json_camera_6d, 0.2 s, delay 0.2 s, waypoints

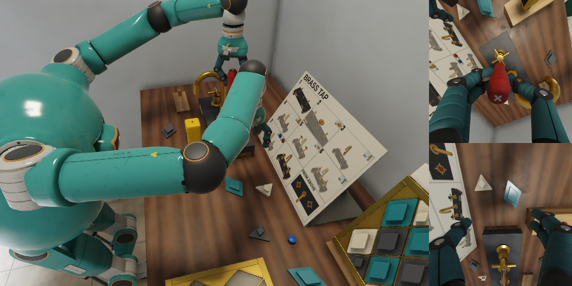R 97 11 814, 2 76 65, -97 16 -16, 104, tips 0 -61 146, 12 60 147, -12 60 147. L 54 -191 856, 2 76 65, -94 -21 27, 17, tips 0 17 145, 12 -19 146, -12 -15 145. Base. Camera 692, -2 -76 -65
{"right": {"position": [0.097, 0.011, 0.814], "rotation": [0.225, 0.632, -0.741, -0.974, 0.161, -0.158], "gripper": 0.104, "thumb": [0.000, -0.061, 0.146], "index": [0.012, 0.060, 0.147], "middle": [-0.012, 0.060, 0.147]}, "left": {"position": [0.054, -0.191, 0.856], "rotation": [-0.338, 0.615, -0.713, -0.941, -0.206, 0.268], "gripper": 0.017, "thumb": [0.000, 0.017, 0.145], "index": [0.012, -0.019, 0.146], "middle": [-0.012, -0.015, 0.145]}, "base": [0.000, 0.000, 0.000]}

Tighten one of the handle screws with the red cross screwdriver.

{"right": {"position": [0.096, 0.011, 0.814], "rotation": [0.218, 0.633, -0.743, -0.976, 0.155, -0.154], "gripper": 0.104, "thumb": [0.000, -0.060, 0.146], "index": [0.012, 0.060, 0.146], "middle": [-0.012, 0.060, 0.146]}, "left": {"position": [0.054, -0.196, 0.853], "rotation": [-0.328, 0.619, -0.714, -0.945, -0.200, 0.261], "gripper": 0.002, "thumb": [0.000, -0.008, 0.133], "index": [0.012, 0.005, 0.137], "middle": [-0.012, 0.001, 0.138]}, "base": [0.000, 0.000, 0.001]}
